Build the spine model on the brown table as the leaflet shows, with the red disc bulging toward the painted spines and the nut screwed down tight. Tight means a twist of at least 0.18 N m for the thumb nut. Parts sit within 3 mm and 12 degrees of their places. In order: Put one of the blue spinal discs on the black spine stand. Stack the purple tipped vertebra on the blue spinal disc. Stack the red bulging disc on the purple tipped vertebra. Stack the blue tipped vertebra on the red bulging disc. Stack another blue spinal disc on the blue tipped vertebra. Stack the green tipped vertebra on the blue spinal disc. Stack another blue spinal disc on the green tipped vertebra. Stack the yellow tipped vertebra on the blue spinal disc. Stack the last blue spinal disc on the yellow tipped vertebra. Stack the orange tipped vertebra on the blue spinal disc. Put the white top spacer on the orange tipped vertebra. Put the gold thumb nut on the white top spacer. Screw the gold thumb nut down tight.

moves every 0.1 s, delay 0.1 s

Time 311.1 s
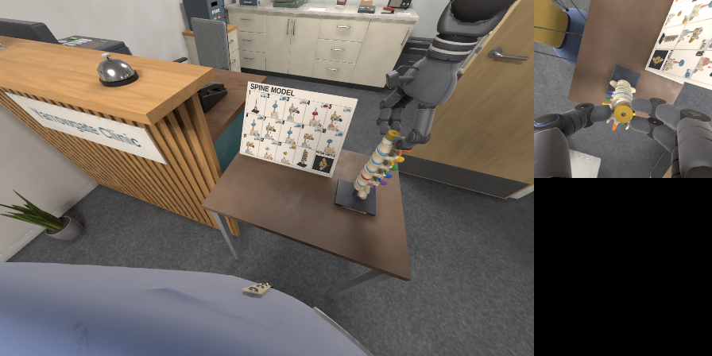C551 R581573342501600499507501600032t500471659i515526661m485525661e648461260

hold
R498499500500499500500
R498499500500493500500
R498499499500486500500
R499498499500478500500e499498497
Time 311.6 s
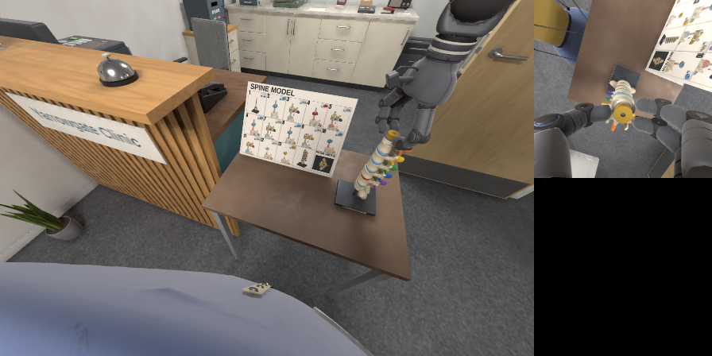C551 R581573342501600499496501600033t500472659i515527661m485527661e648461260

R499498499500470500500
R499498499500461500500e498496497
R499499499500454500500e497494496
R499499499500453501500
R499498500500454501500e496495496
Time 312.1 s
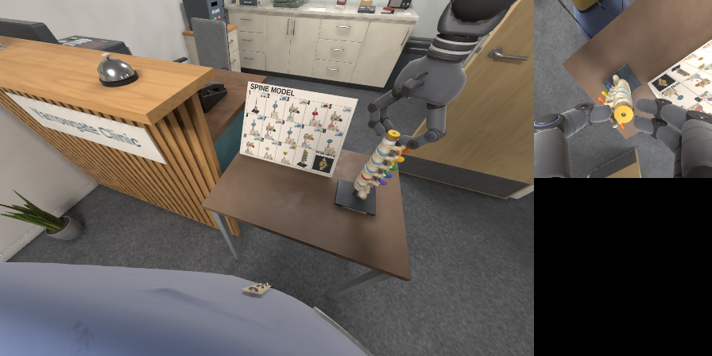C551 R581573342501600499436501577033t500472659i515527661m485527661e646458258

R499498501500454500500
R499498500500454500500e494494498
R499499500500453500500
R499498500500452500500e495494498
R499499499500452500500
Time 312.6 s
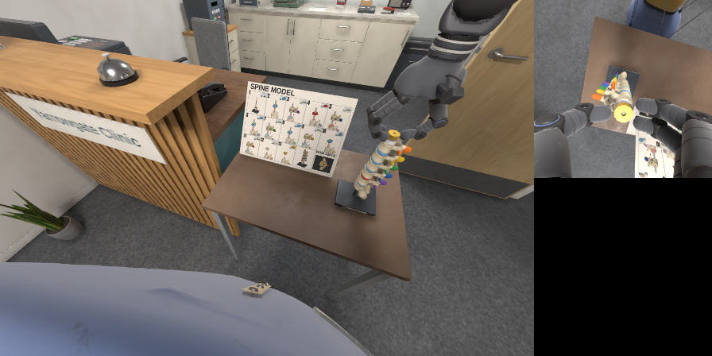C551 R581573342500600499400500498033t500472659i515527661m485527661e643454256

R498499500500452500500e493493497
R498499500500452500500
R498498500500452500500e493493497
R499499500500451500500
R499499500500451500500e493493498
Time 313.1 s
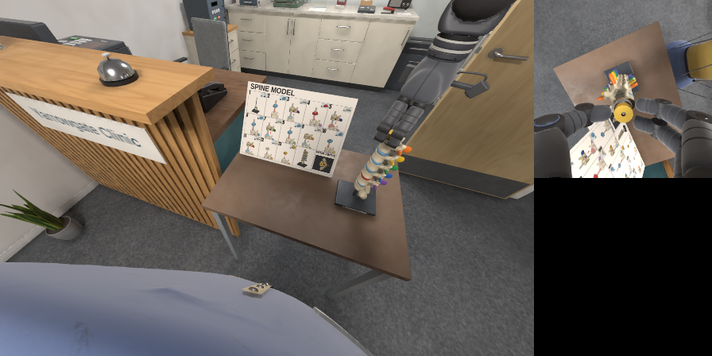C551 R581573342501600499449500414033t500472659i515527661m485527661e638449254

R498498500500452500500
R498498500500452500500e492493497
R498499500499452501500
R498498500500452501500e492493498
R498499500500452500500
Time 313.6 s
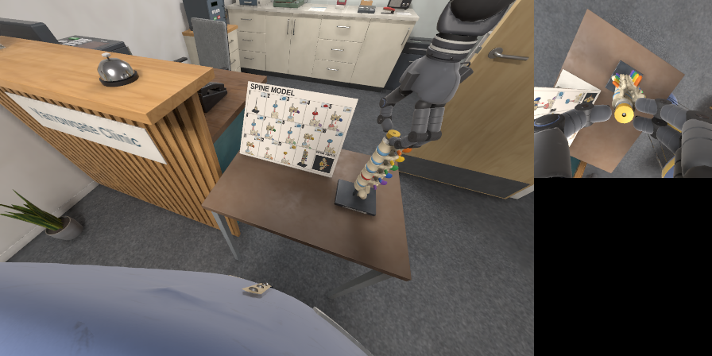C551 R581572343500600499529499404033t500472659i515527661m485527661e633445253

R498499499500451500500
R498499499500452500500e492494496
R499499499500452501500
R497498499500451501500e491492496
R498498499500452500500
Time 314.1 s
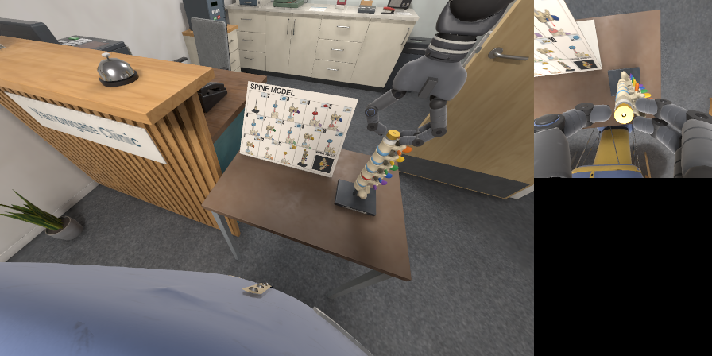C551 R581573342500600499594499466033t500472659i515527661m485527661e628440251

R498498499500452500500
R499499499500452500500e492494497
R499499499500457501500e505504500
R499498499500464500500e524518506
R500499500500473500500e529523509
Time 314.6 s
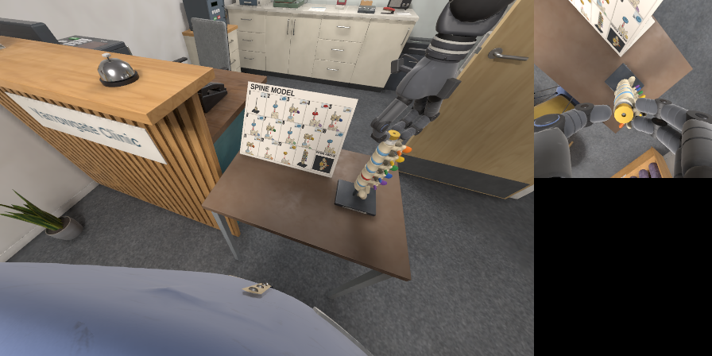C551 R581572342501600499584500555033t500472659i515527661m485527661e629441251

R499500500500481500500e522519508
R498499499500489500500
R497498499
hold
R498499500499500500500t500505500i500497500m500497500
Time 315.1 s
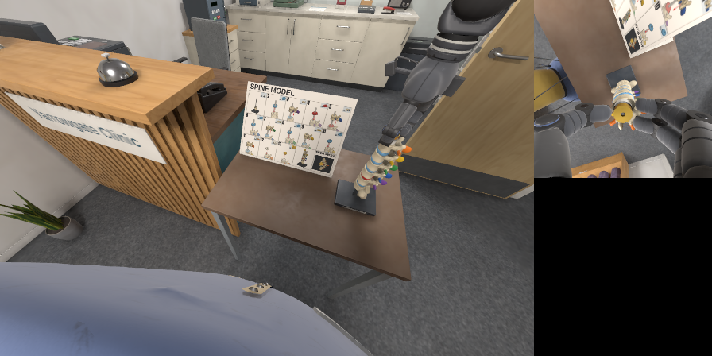C551 R580572342501600500572500569033t500472659i515527661m485527661e634445253

Rt500507500i500494500m500494500
hold
R499499499t500499500i500494500m500494500
Ri500494500m500494500
Ri500494499m500494499
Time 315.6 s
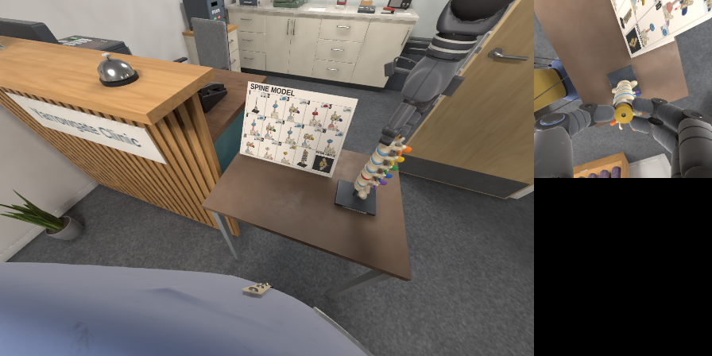C551 R581572342500600499572501570022t500475659i515519661m485519661e634445253

Ri500494499m500500499
Ri500495500
Rt500502500i500499500m500498499
Rt500504499i500499499m500496499
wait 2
R498499499500505499500
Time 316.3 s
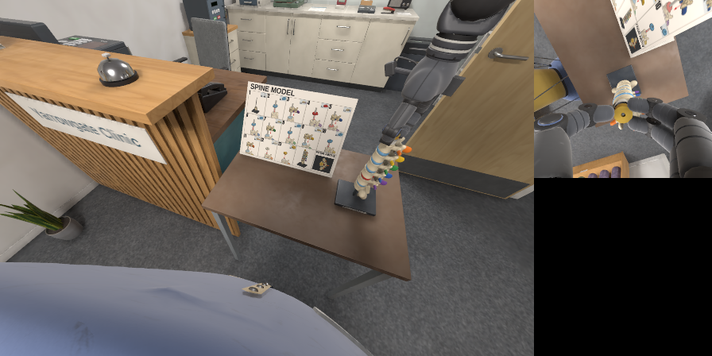C551 R581573342500600499572501570018t500476659i515516660m485518660e634445253

R498499500500510499500i500498499
R499499500501516500500
R499499500501521500500m500496498
R499499499500526500500t500503499m500495498
R498499500500531500500t500503498i500498499
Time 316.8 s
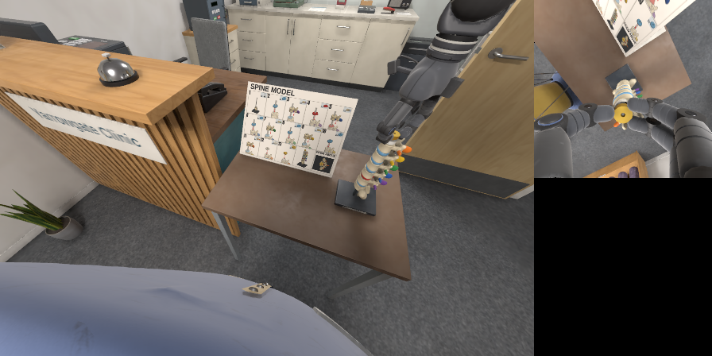C551 R581573342501600499588500547018t500476659i515515660m485518660e636447254

R498499500500533499500
R498499500500533499500e505505503
R498499500500533500500
R498498500500532500500
R498499500500532499500e505506503
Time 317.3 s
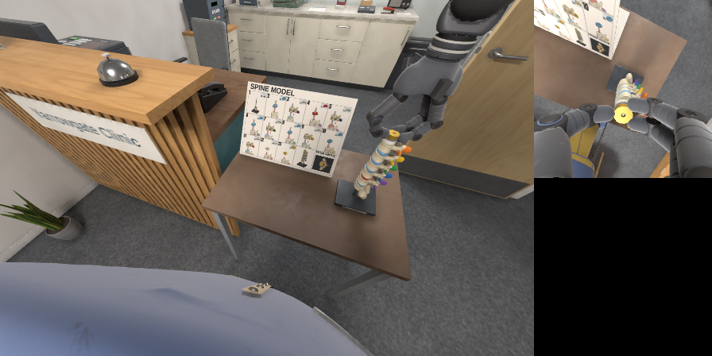C551 R581573342500600499599500486018t500477658i515515660m485518660e640451255

R498499500500533499500
R498498500500533499500
R498499501501533500500e506506503
R498499501501533500500
R498499500500533499500
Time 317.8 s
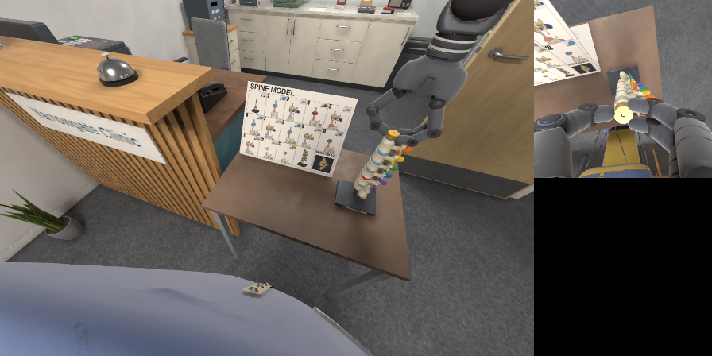C551 R581573342500600499572499431018t500477658i515516660m485519660e642454257

R498499500500533499500e504506503
R498499501500533499500
R499499500500533500500t500502500
R499499500500533500500e506506502
R499499500500533499500
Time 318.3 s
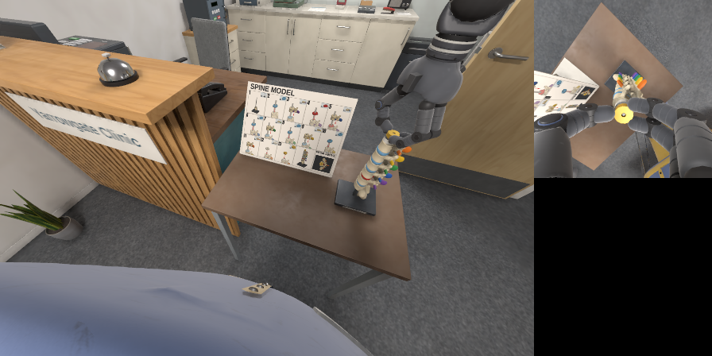C551 R581573342500600499517499402018t500477658i515516660m485519660e645456258

R498499500500533499500m500494497
R499499500500533500500
R499499500500533500500e505506501
R498499500500533499500
R498498500500533499500
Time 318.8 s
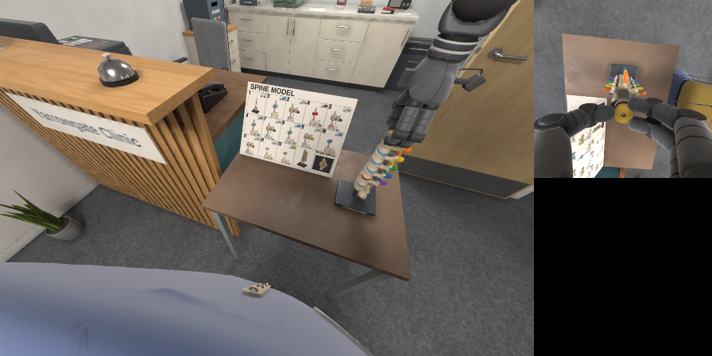C551 R581573342500600499456499410017t500477658i515516660m485518660e647459259

R499499501500532499500e505506502
R499499501500532500500
R498498500500533500500e504505502
R498499500500533499500
R498499500500533499500
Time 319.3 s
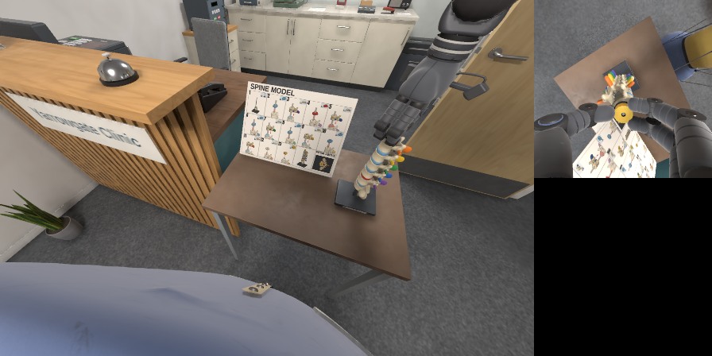C551 R581573342500600499409500459017t500477659i515516660m485518660e649462260

R499499500500533500500e505507501
R499499500500533500500
R499499500500533499500
R499499500500533499500e498497498
R499499500500533500500e493489493
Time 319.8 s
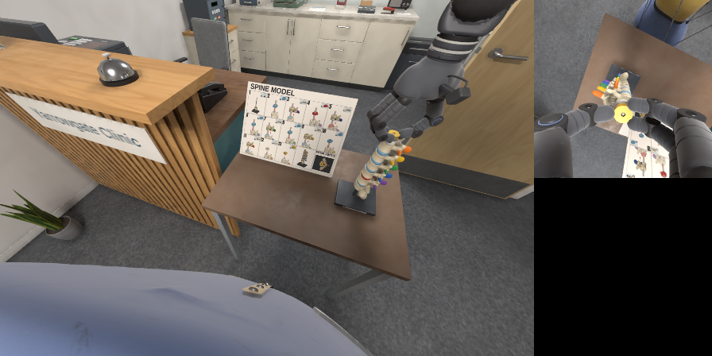C551 R581573342501600499401501514017t500477659i515516660m485518660e649463260

R499499500500533500500
R499498500501533500500e503503500
R499499500501533500500
R499499499500533499500
R499499500500533499500e503505502
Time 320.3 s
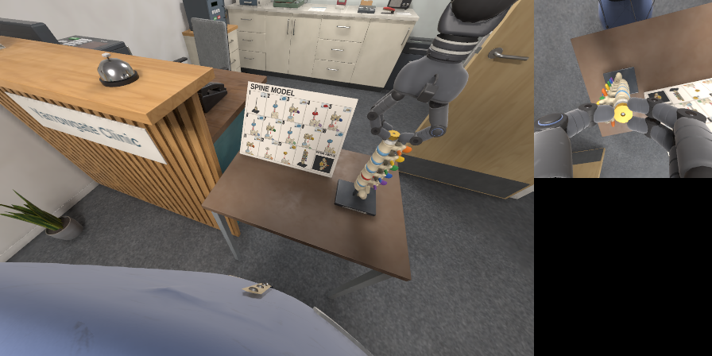C551 R581573342501600499433501574017t500476659i515515660m485517660e650463260

R498499500500533500500
R499499499500533500500
R499499499500532500500e499496498
R498498500500528499500e492487494
R498498499501523499500e495493496
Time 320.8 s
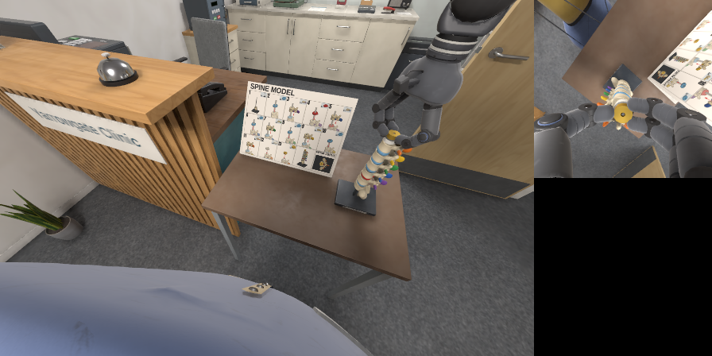C551 R581573342500600499482501598017t500476659i515515660m485517660e648461260

R499498499501518500500
R499498499500512500500
R498498500500506500500
R498498500
Rt500503498i500499500m500497499
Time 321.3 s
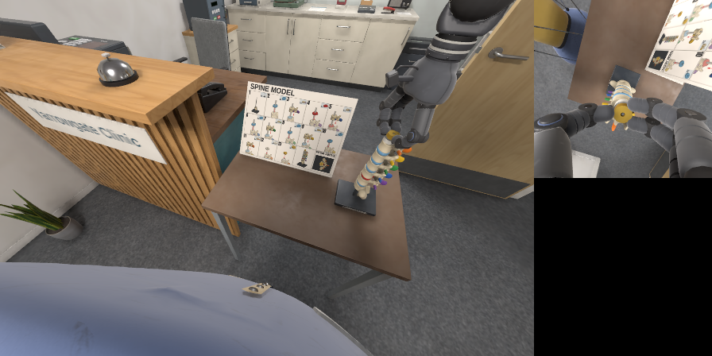C551 R581573342501600499507501600018t500476659i515515660m485517660e649462260

hold
Rm500498499
Rt500501500i500499500m500499500
Rt500499501i500501500m500501500
Rt500498500i500502500m500502500
Rt500496500i500504500m500503500
Rt500495500i500505500m500504500
Rt500496500i500509500m500507500
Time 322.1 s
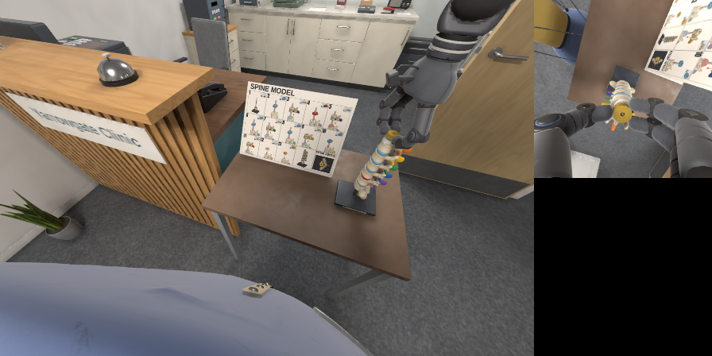C551 R581573342501600499507501600025t500472659i515519660m485521660e649462260

Rt500500499
hold
hold
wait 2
R499499499500499500500
R498499499500494500500
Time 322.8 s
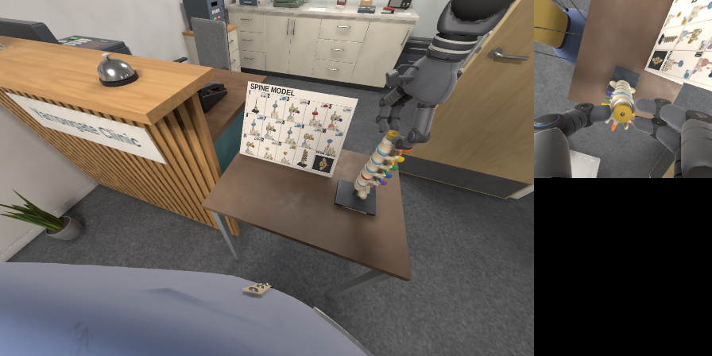C551 R581573342500600499506501600032t500472658i515526661m485526660e649462260

R498499499500486500500e499497498
R499499499500477500500
R499499499500470500500
R499499499500463500500e497496497
R500499500500457500500
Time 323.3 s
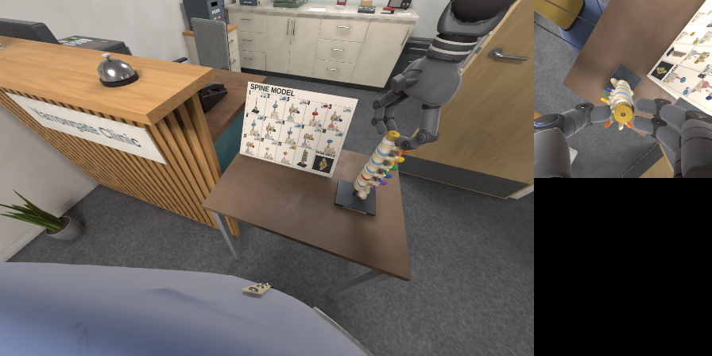C551 R581573342500600499467501594032t500472658i515526661m485526660e647459259

R499498500500454500500e496494497
R499499499499453500500
R499499499499453500500e496494497
R499499500500452501500
R499499500500453500500e496494496
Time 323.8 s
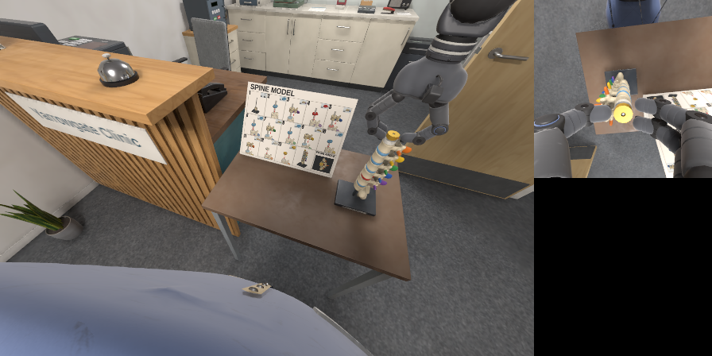C551 R581573342500600499406501534032t500472658i515526661m485526660e644456257

R499499500500454500500
R498498500500453500500e494493497
R499499500500452500500
R498498500500452500500e494493497
R499498500500452500500
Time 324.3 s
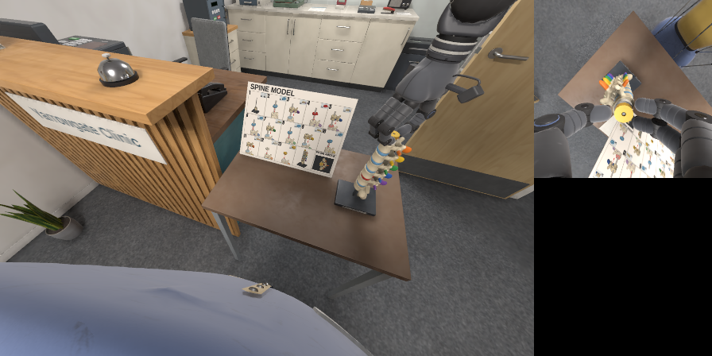C551 R581573342501600499420500440032t500472658i515526661m485526660e640452256

R499499500500452501500e493493496
R498500500500452501500
R498499500500451500500
R498498500500451500500e492493498
R498498500500452500500
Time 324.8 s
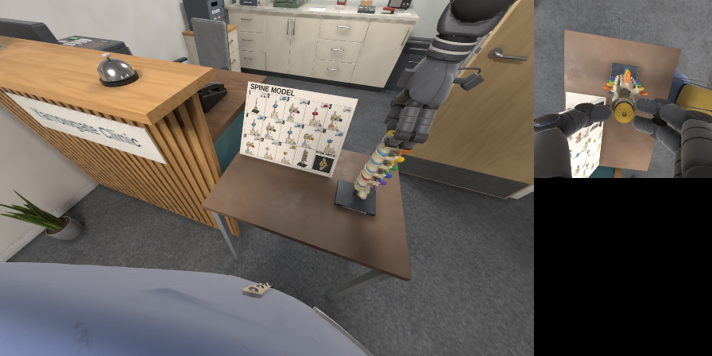C551 R581573343500600499491499400032t500472658i515526661m485526660e636447254

R498498499500452500500e492493497
R499499499500452500500
R498499500500452501500e492493497
R498499500500452501500
R498498500500451500500
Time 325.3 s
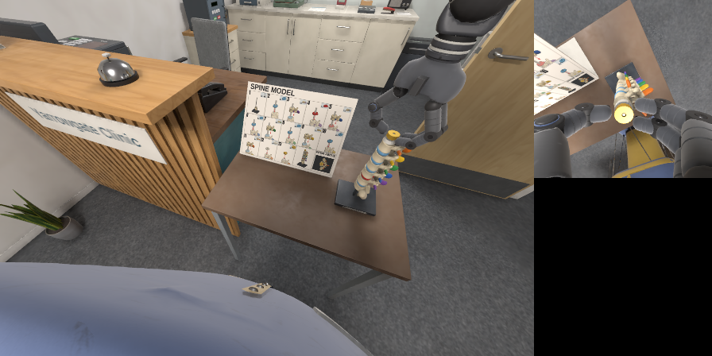C551 R581573343500600499580499440032t500472658i515526661m485526660e631443252

R498498499500451500500e490492497
R498499499500452500500
R498498499500452500500e491493497
R499498499500452501500
R499499499500457501500e505503501
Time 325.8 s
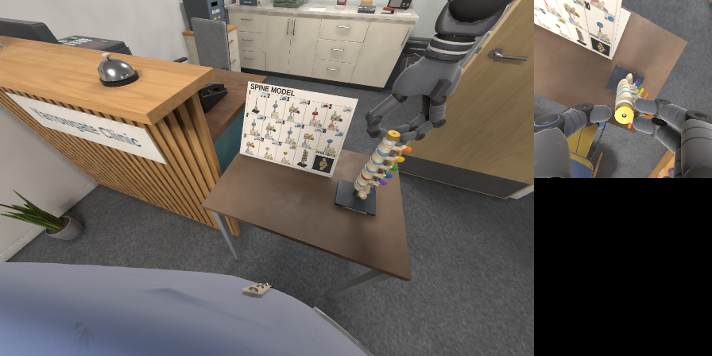C551 R581573342501600499598499519032t500472658i515526661m485526660e625438251

R499499499500463500500e521516506
R499499499500472500500e527522509
R499500499500480500500e522520508
R498499500500488500500e513512506
hold
